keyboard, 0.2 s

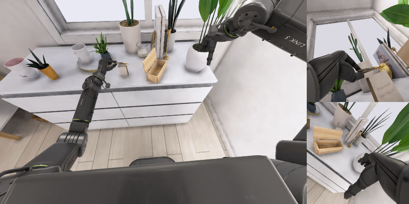R 215 249 403, 0 100 0, -7 0 100, 81, tips 13 -10 103, 18 89 104, 3 90 105, -11 90 102, -24 88 86. L -235 383 551, 52 33 79, 1 92 -39, 0, tips 13 -29 105, 14 -43 105, 5 -37 56, -8 -34 51, -18 -34 46. Camera 483, 0 83 56, 100 0 0

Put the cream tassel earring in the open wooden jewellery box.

L> r19 w1 k5 e1 j2
